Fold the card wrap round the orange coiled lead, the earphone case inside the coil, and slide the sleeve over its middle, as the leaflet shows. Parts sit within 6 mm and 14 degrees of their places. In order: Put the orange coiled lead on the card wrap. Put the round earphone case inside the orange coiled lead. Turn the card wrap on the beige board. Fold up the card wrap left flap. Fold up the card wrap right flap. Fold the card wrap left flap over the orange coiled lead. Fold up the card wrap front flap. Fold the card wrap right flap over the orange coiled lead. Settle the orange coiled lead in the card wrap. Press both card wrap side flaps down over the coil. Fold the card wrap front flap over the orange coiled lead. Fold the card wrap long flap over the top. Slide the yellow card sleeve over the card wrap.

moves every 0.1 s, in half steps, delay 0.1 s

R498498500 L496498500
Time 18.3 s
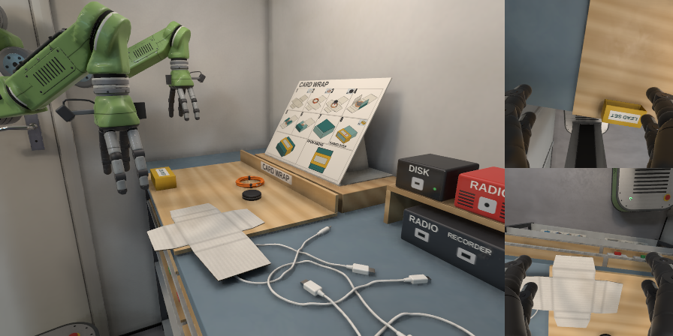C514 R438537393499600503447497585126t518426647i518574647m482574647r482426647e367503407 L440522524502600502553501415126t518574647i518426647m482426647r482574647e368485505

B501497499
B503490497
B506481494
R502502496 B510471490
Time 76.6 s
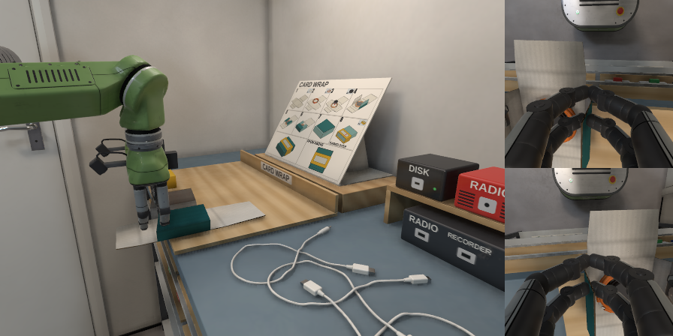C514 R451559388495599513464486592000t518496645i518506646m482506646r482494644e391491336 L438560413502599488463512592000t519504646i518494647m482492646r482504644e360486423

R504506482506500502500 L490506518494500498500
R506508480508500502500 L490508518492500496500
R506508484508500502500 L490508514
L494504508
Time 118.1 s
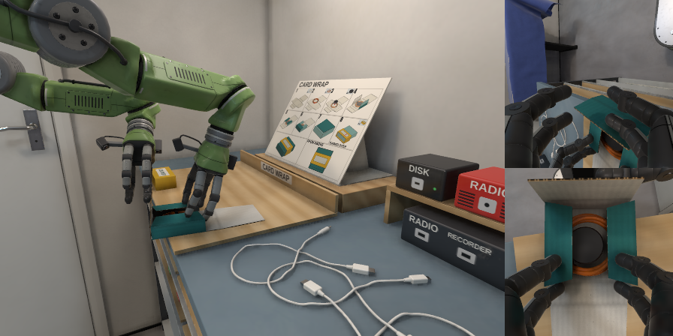C514 R468562411464593492474498597061t519461646i518538647m482538646r482462646e433478372 L438547401513563423477577560039t519528647i518472647m482472647r482529647e359488427

Rm500501500 L508502500500500502500r500499500
L522506502
L526508502498500504500
L522510502498500504500r500499500
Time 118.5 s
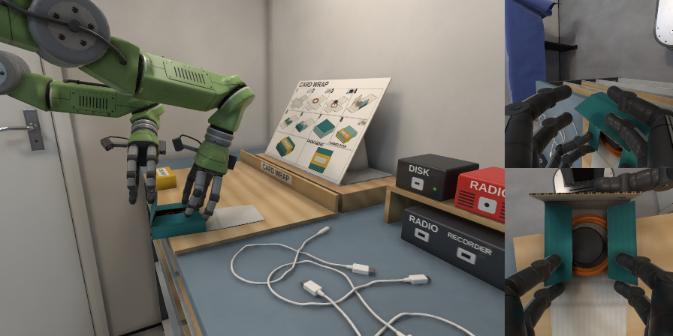C514 R468562411464593492474498597061t519461646i518539647m482539646r482462646e433478372 L440548401512563423476577559039t519528647i518472647m482472647r482528647e361488428

L516512502
L510514502
L504510500500500500500
hold
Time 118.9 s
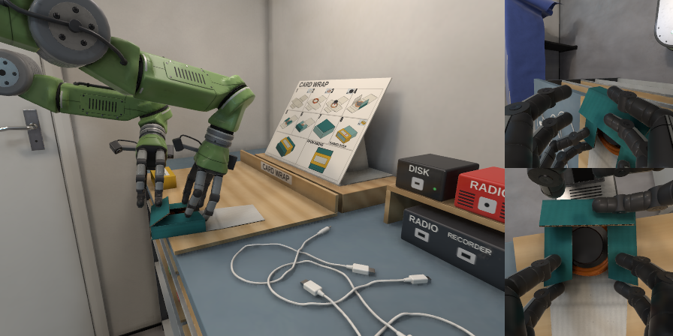C514 R468562411464593492474498597061t519461646i518539647m482539646r482462646e433478372 L444551402511562423475577559039t519528647i518472647m482472647r482527647e366489429

Lr500501500
hold
hold
L500502498500498500500r500502500
R498500500500496500500 L502502498
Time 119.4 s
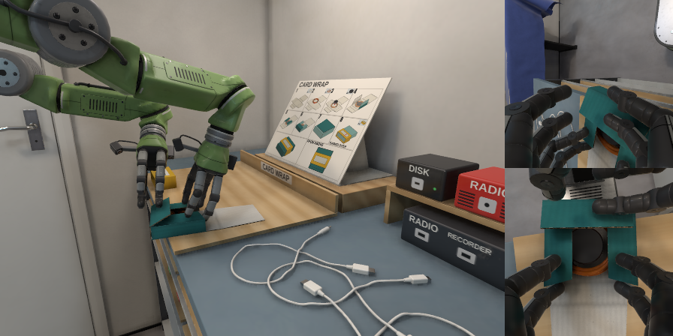C514 R468562411464593492474498597061t519461646i518539647m482539646r482462646e433478372 L444551402511563423474577559039t519528647i518472647m482472647r482527647e366489429

R500500502500494500500 L502500496500496500500
R502500504502492500500 L504500496500492500500r500503500
R502500504502492500500 L504500498500492500500
R502500504500492498500 L504500498500492500500
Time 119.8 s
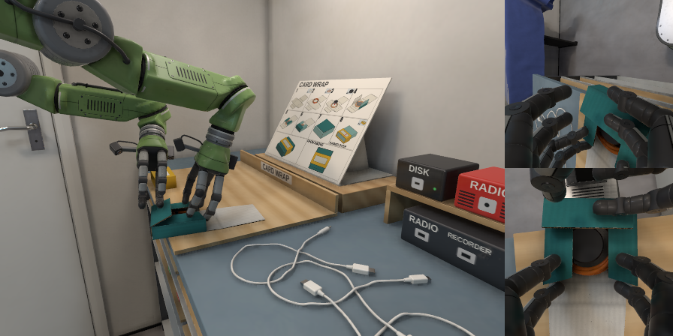C514 R468562412464593491470498595062t519461646i518539647m482539646r482462646e434477373 L445551402515563424472577558039t519528647i518472647m482472647r482527646e365489429

R502500504500492498500
R500500504500494500500 L502500498498494498500
R500498502502496500500 L502500498r500503501
L500500498500498500500
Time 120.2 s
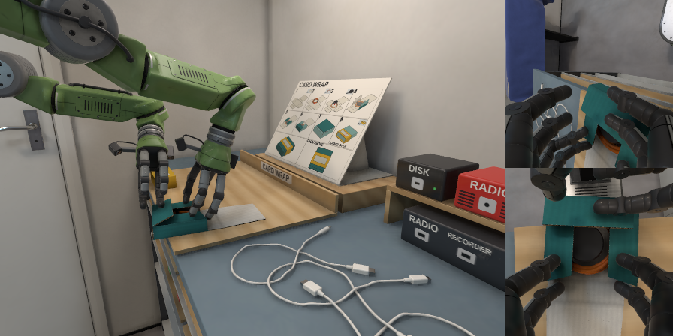C514 R469562413465593488466499594063t519461646i518539647m482538646r482462646e435476375 L446551402518563424469577556039t519528647i518472647m482472647r482528646e364489428

hold
R498500498
L500500498
R498500496
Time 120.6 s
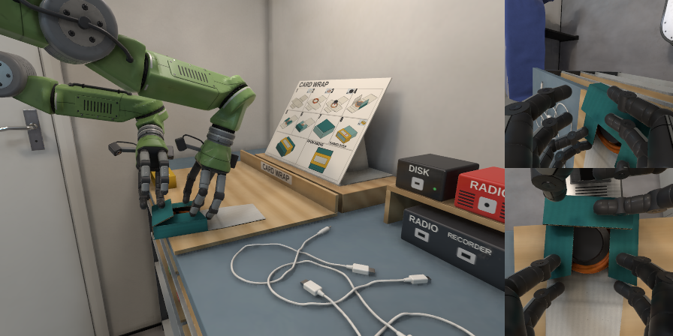C514 R469562413465593489465498594063t519461646i518539647m482538646r482462646e435476374 L446551402518563424469577556039t519528647i518472647m482472647r482528647e364489428

R500500494
R500500492 L496504498500506500500
R500500492 L494508498500512500500
L494510498500512500500
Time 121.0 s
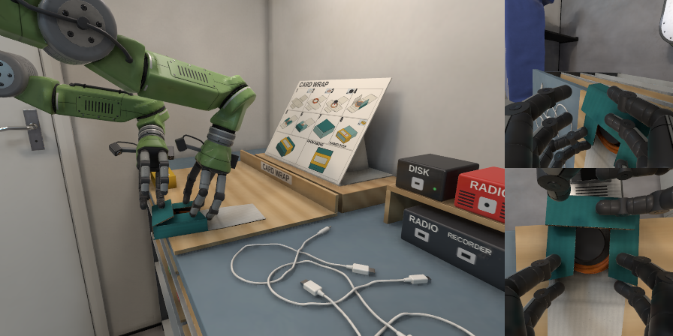C514 R469562412465593489465498594062t519461646i518539647m482539646r482462646e435477374 L445551402516563424471577557039t519528647i518472647m482472647r482528647e364489428

R498498496 L494510498
L494508498
R498498498r500499501 L494506498
Rt500498500i500501499m500502500r500498500
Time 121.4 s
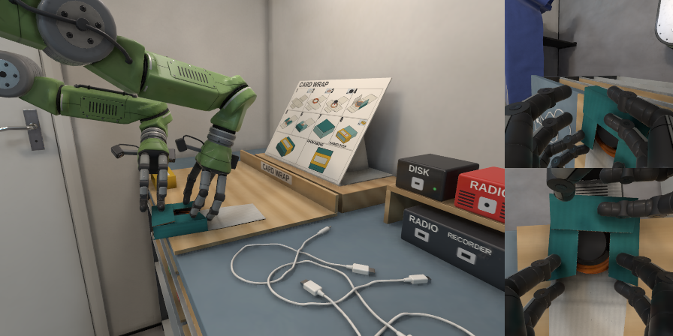C514 R469562412465593489465498594062t519461646i518539647m482539646r482462646e435477373 L445553402513563424473577558039t519528647i518472647m482472647r482527647e366490429

Rr500498500 L496504496r500504501
Ri500502500
Lr500505500
Ri500500501
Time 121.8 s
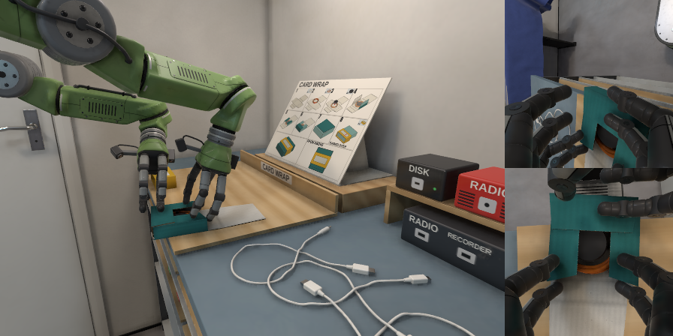C514 R469562412465593489465498594065t519459646i518541646m482540646r482460646e435477373 L445553402513563424473576559039t519528647i518472647m482472647r482527647e366490429

hold
Lr500505501
hold
Lr500505501
R498498498504500502500 L496500498r500505501
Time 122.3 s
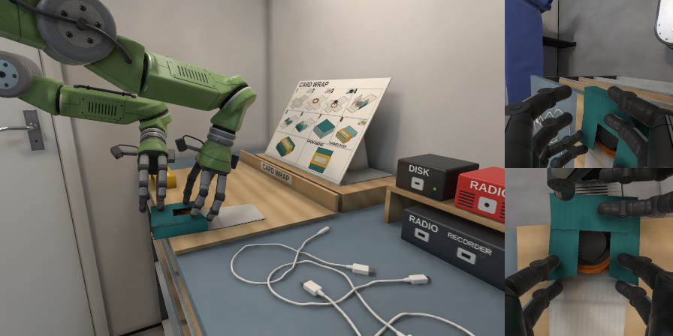C514 R469562412465593489465498594065t519459646i518540647m482540646r482460646e435477373 L445553402513563424473576559039t519528647i518472647m482472647r482527647e366490429

R498498496512500504500 L494496498
R498496496516500504500 L494494498
hold
R496500496t499500501
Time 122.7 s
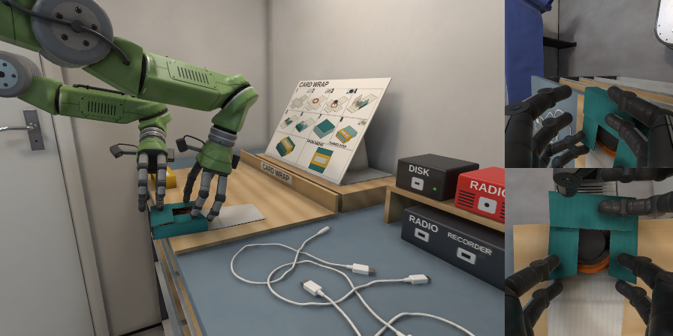C514 R469561412463593495465491593065t519460646i518540647m482541646r482460646e434478371 L444552401513563424473576559039t519528647i518472647m482472647r482528647e366490429

R498502494 Lr500504500
R500504490
R500504488
R500502490t499497500 L498502498r500504500
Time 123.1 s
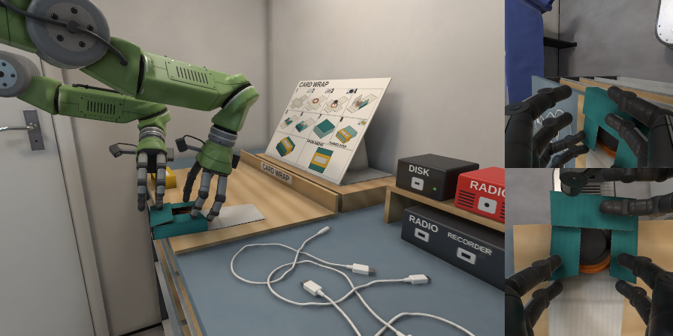C514 R469561411463593496465490593062t518462646i518540647m482541646r482460646e434478370 L444552401513563423473577558039t519528647i518472647m482472647r482528647e366489429

Rt500496500 L500504498
Rt500495501 L500506498
R498504496 L500508498
hold
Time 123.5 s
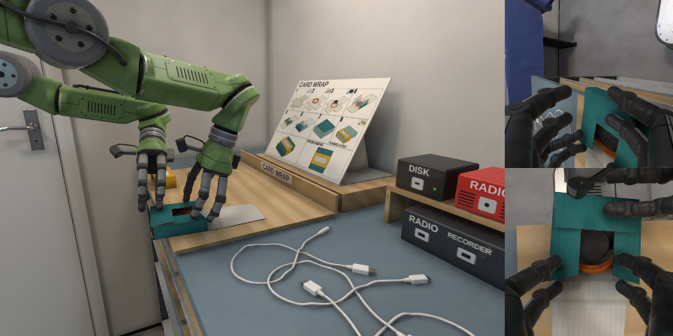C514 R470561410463593496465490593063t518461646i518540647m482541646r482460646e434479370 L444553401513563424473577558039t519528647i518472647m482472647r482529647e366490429

hold
R498504496t499497500 Lr500504501
hold
hold
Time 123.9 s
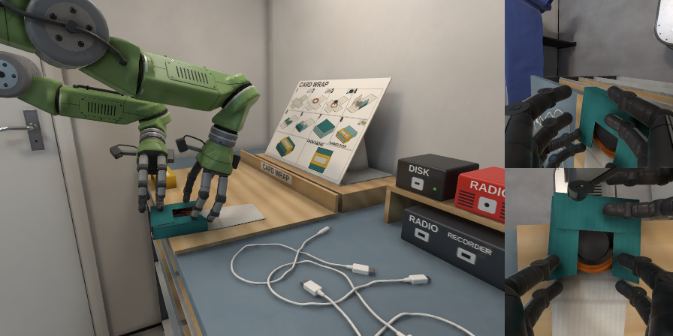C514 R470561410463593496465490593065t519459647i518540647m482541646r482460646e434479370 L444553402513563424473576559039t519528647i518472647m482472647r482527646e366490429

Lr500505501
hold
hold
R502486498t500492500i500506499m500506500r500494500
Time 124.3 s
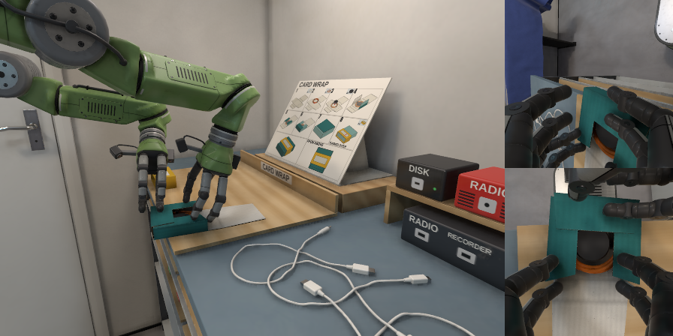C514 R470561410463593496465490593066t518458647i518540647m482541646r482460646e434479370 L444553402513563424473576559039t519528647i518472647m482472647r482528647e366490429

R512468498506502498500t500490500i500508499m500507500r500492500
R534458494520514488500t500494500i500507500m500506500
R552458484532524480500t501500500r500497500
R562460478540530476500t500502500i500501500
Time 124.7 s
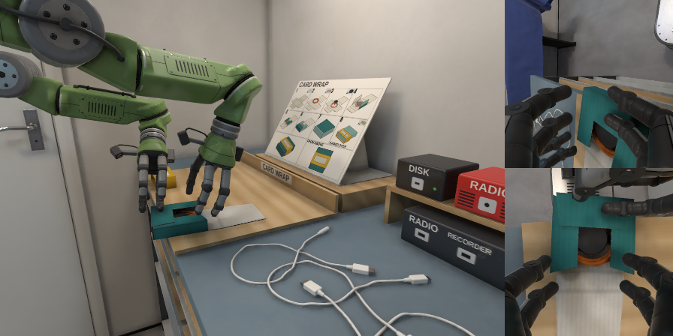C514 R473556410466594503468486594082t518449647i518547646m482546646r482453646e433479366 L444553402513563424473576559039t519528647i518472647m482472647r482527647e366490429

R568462478544532478500t500502500
R568472480546532482500 L498504498
R568484484548530484500
R566502490552528490500
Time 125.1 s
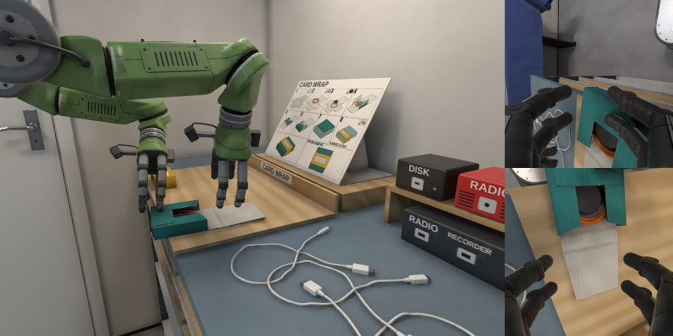C514 R487548406485592536485461591080t518452647i518548647m482548646r482452646e427485352 L444553402513563424473576559039t519528647i518472647m482472647r482528647e366490429

R564516494554526496500 Lr500505500
R564530496556524500500 L494504496
R558536500552520502500 L490504494
R536538502536514502500 L488506494r500506501
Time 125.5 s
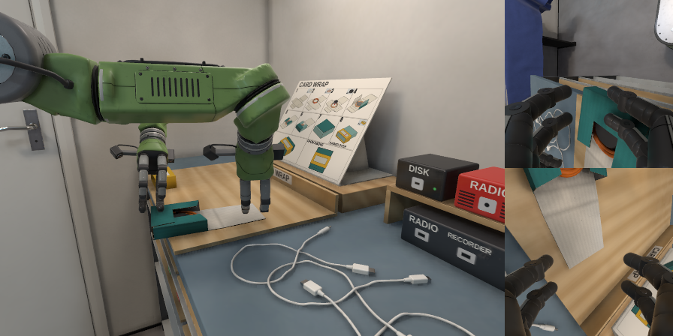C514 R501551405498572569499431572080t518452647i518548646m482548646r482452646e430490344 L444553402514563424473576559039t519528647i518472647m482472647r482527646e366490429

R514534506516508500500 L488506494
R500522506 L490506496
R496508504 Lr500507501
hold
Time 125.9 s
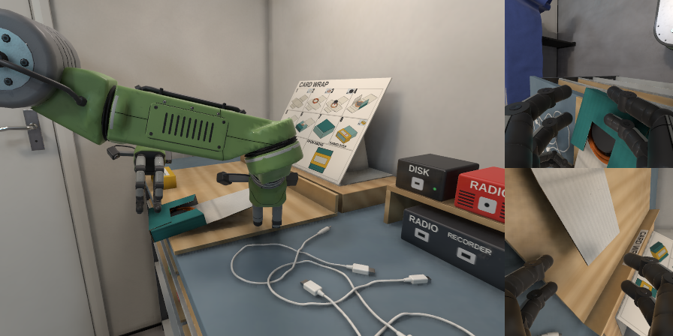C514 R506557406502560580504420560080t518452647i518548646m482548646r482452646e435490343 L443553401514564424473576559039t519528647i518472647m482472647r482527646e364490428

L496504498
R498500500 Lr500508501
hold
hold
